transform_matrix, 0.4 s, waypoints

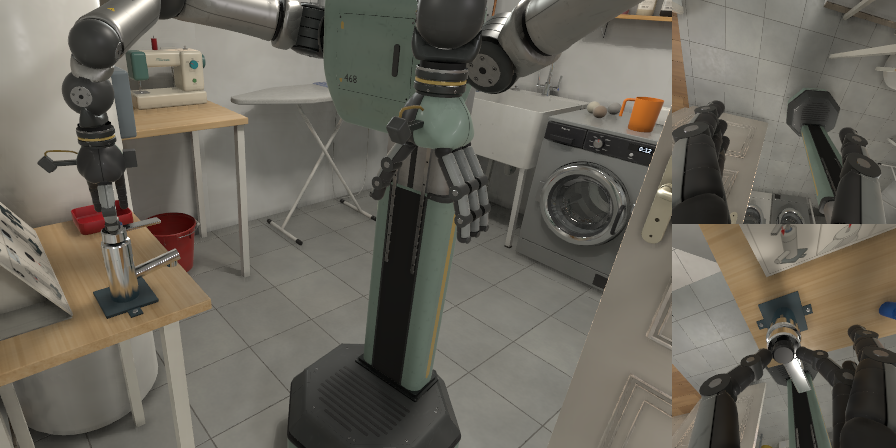R 619 -207 178, 0 0 -100, -38 -93 0, 27, tips 0 -23 144, 23 78 145, 0 21 146, -23 78 145. L 422 332 332, 0 0 -100, 0 -100 0, 126, tips 0 76 145, 23 -74 147, 0 -74 147, -23 -74 147. Base. Camera 913 622 573, -67 -60 -44, -68 73 5
right matrix: 0.926 -0.377 0.002 0.619 -0.377 -0.926 0.003 -0.207 0.001 -0.004 -1.000 0.178; gripper: 0.027; thumb: 0.000 -0.023 0.144; index: 0.023 0.078 0.145; middle: 0.000 0.021 0.146; ring: -0.023 0.078 0.145
left matrix: 1.000 0.000 -0.002 0.422 0.000 -1.000 0.000 0.332 -0.002 0.000 -1.000 0.332; gripper: 0.126; thumb: 0.000 0.076 0.145; index: 0.023 -0.074 0.147; middle: 0.000 -0.074 0.147; ring: -0.023 -0.074 0.147
base: 0.000 0.000 0.000

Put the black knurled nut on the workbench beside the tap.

right matrix: 0.325 -0.946 0.002 0.620 -0.946 -0.325 0.001 -0.207 0.000 -0.002 -1.000 0.178; gripper: 0.032; thumb: 0.000 -0.026 0.144; index: 0.023 0.093 0.136; middle: 0.000 0.024 0.146; ring: -0.023 0.093 0.136
left matrix: 1.000 0.000 -0.003 0.422 0.000 -1.000 0.001 0.332 -0.003 -0.001 -1.000 0.332
